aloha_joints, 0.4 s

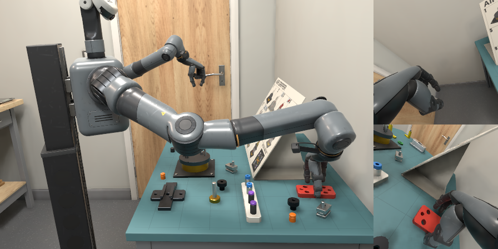R joints 37 55 -6 55 86 -90 -75, 595 -494 28, 1 0 -100, 45 89 0, 66, tips 17 6 124, 27 87 125, 6 88 125, -16 88 121. L joints 23 75 -6 135 58 -92 59, 515 289 224, 1 0 -100, -98 -17 -1, 8, tips 17 -29 124, 25 -64 125, 6 -43 75, -13 -40 67. Torso joints 627. Base. Camera 37 -1168 467, 26 92 -28, 96 -29 -6
[0.396, 1.313, -0.109, 2.350, 1.021, -1.604, 1.026, 0.09, 0.017, -0.029, 0.124, 0.025, -0.064, 0.125, 0.006, -0.043, 0.075, -0.013, -0.040, 0.067, 0.648, 0.959, -0.098, 0.963, 1.499, -1.578, -1.302, 0.69, 0.017, 0.006, 0.124, 0.027, 0.087, 0.125, 0.006, 0.088, 0.125, -0.016, 0.088, 0.121, 0.627, 0.000, 0.000, 0.000]

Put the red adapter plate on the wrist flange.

[0.396, 1.314, -0.109, 2.350, 1.021, -1.604, 1.026, 0.09, 0.017, -0.029, 0.124, 0.025, -0.063, 0.125, 0.006, -0.044, 0.074, -0.013, -0.040, 0.067, 0.648, 0.947, -0.105, 0.941, 1.492, -1.563, -1.321, 0.68, 0.017, 0.006, 0.124, 0.027, 0.088, 0.125, 0.006, 0.089, 0.125, -0.017, 0.088, 0.121, 0.627, 0.000, 0.000, 0.000]
